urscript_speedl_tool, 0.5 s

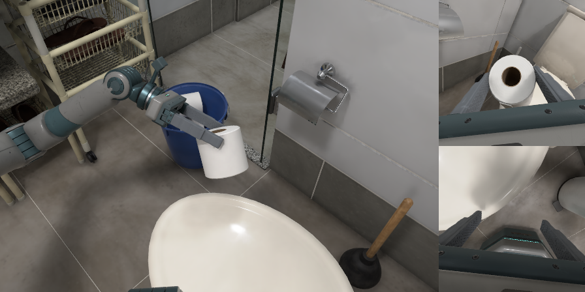R -77 688 113, 0 100 0, -1 0 -100, 128. L -2 604 559, 88 31 -37, -17 -53 -83, 90. Camera 1177, -1 75 66, 100 1 0

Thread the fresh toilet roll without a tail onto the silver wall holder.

speedl(in_tool([0.000, 0.000, 0.000, 0.00, 0.00, 0.00]), a=5) # right
rq_move(0) # right
speedl(in_tool([0.068, -0.142, -0.050, 0.01, 0.37, -0.60]), a=5) # left
rq_move(84) # left
